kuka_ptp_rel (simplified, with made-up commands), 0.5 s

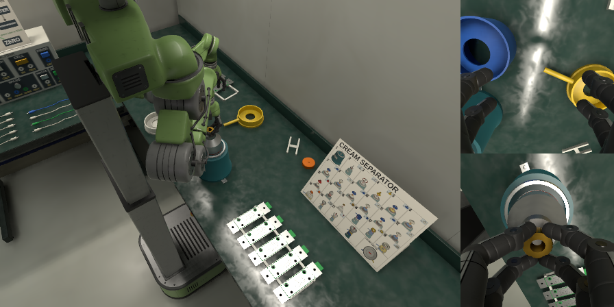R joints -49 -59 87 85 120 147 -171, 253 -1 1043, 0 0 -100, 94 -34 0, 5, tips 20 -8 145, 18 13 145, -18 8 145, -18 -7 146. L joints 8 -35 75 69 125 141 -52, 415 245 1001, -1 1 -100, 98 18 0, 94, tips 18 55 147, 18 -55 147, -18 -55 146, -18 55 146. Torso joints 843. Base. Camera -136 -773 1919, 34 54 -77, 83 -55 -2

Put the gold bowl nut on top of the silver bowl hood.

R: PTP_REL {A1 -0.05, A2 0.69, A3 -0.65, A4 -0.24, A5 0.36, A6 -0.44, A7 0.40}
R: GRIP(0.0)
R: SET_index({index_x 0.0, index_y -0.1, index_z -1.1})
R: SET_ring({ring_x 0.0, ring_y -0.1, ring_z 0.0})
L: GRIP(94.9)
